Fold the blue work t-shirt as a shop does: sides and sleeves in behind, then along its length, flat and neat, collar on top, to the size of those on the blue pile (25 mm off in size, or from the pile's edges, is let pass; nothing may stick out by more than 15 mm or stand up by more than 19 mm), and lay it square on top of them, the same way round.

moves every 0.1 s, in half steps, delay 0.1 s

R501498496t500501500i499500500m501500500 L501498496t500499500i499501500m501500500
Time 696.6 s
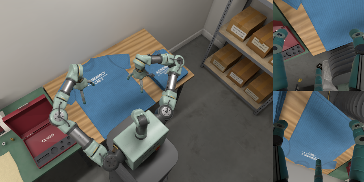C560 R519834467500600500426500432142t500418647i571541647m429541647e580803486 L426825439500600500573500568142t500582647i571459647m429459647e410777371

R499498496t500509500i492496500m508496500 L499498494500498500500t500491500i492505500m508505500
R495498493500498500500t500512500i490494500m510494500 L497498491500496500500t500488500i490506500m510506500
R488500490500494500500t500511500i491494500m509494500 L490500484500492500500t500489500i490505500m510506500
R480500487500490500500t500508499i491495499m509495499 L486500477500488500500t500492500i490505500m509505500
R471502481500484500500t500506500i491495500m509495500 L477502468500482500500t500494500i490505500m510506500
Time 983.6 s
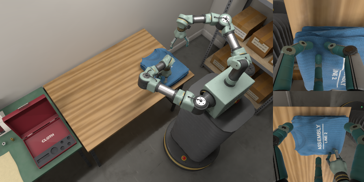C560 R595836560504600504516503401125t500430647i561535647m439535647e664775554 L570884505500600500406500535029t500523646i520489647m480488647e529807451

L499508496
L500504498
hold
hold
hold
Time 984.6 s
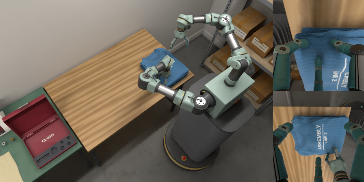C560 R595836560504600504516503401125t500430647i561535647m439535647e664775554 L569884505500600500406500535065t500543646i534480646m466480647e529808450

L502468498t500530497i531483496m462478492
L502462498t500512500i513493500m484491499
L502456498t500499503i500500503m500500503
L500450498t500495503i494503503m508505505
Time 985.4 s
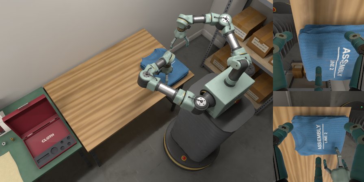C560 R595836560504600504516503401125t500430647i561535647m439535647e664775554 L569871505500600500406500535127t500571647i562464646m438464646e528800449

L486444512
L484446513
L482446513498500502500
L481448515
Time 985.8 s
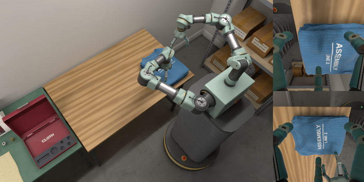C560 R595836560504600504516503401125t500430647i561535647m439535647e664775554 L567864507500600500406500535126t500571647i562464646m438465646e529794449

L481450517
L481452517500500502500
L479452517
L479452517500500502500
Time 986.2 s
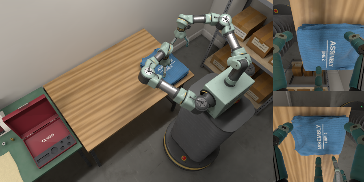C560 R595836560504600504516503401125t500430647i561535647m439535647e664775554 L563855510499600499406499535126t500571647i562464646m438465646e530788449

L477454518498500502500
L476456520
L476456522
L474456524500500502500
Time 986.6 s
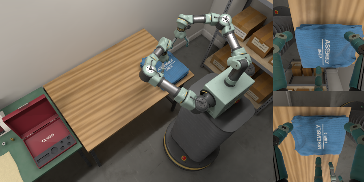C560 R595836560504600504516503401125t500430647i561535647m439535647e664775554 L559847514498600498406499535126t500571647i562464646m438465646e531783450

L474458524
L474460524499500504500
L474464522
L476470520
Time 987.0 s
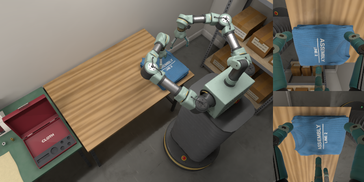C560 R595836560504600504516503401125t500430647i561535647m439535647e664775554 L554841518497600498406498535126t500571647i562464646m438465646e534779451

L479474519500500502500
L483480515
L488482512
L493486507
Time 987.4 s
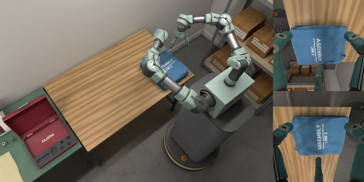C560 R595836560504600504516503401125t500430647i561535647m439535647e664775554 L550837521496600497406498535126t500571647i562464646m438465646e536776454

L495490503500500502500
L498494502
hold
hold
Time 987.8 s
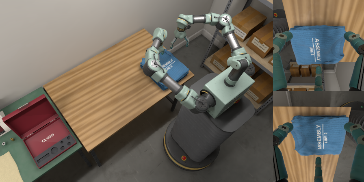C560 R595836560504600504516503401125t500430647i561535647m439535647e664775554 L549836522496600497406497535126t500571647i562464646m438465646e537775454

hold
hold
hold
hold
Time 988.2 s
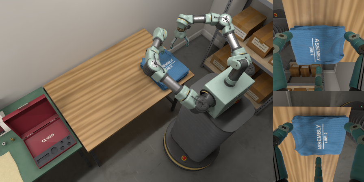C560 R595836560504600504516503401125t500430647i561535647m439535647e664775554 L549836522496600497406497535126t500571647i562464646m438465646e537775455

hold
hold
hold
hold
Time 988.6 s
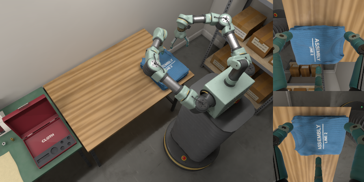C560 R595836560504600504516503401125t500430647i561535647m439535647e664775554 L549836522496600497406497535126t500571647i562464646m438465646e537775455

done
